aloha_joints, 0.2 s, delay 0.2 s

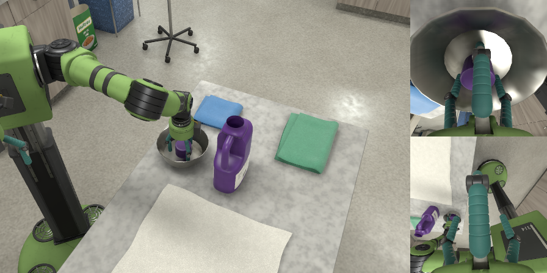R joints 113 6 -76 80 -69 109 -99, 412 38 1308, 0 0 -100, 0 -100 0, 102. L joints 98 29 128 118 105 50 66, 157 508 916, 0 0 -100, 57 -82 0, 76. Torso joints 853. Camera 1043 260 1965, -64 24 -73, 34 94 1
[1.710, 0.502, 2.231, 2.053, 1.829, 0.872, 1.148, 0.75, 1.978, 0.096, -1.326, 1.400, -1.198, 1.900, -1.725, 1.00, 0.853]

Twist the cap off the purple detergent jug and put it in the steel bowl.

[1.744, 0.481, 2.190, 2.083, 1.802, 0.886, 1.157, 0.74, 1.978, 0.096, -1.326, 1.400, -1.199, 1.900, -1.725, 1.00, 0.853]
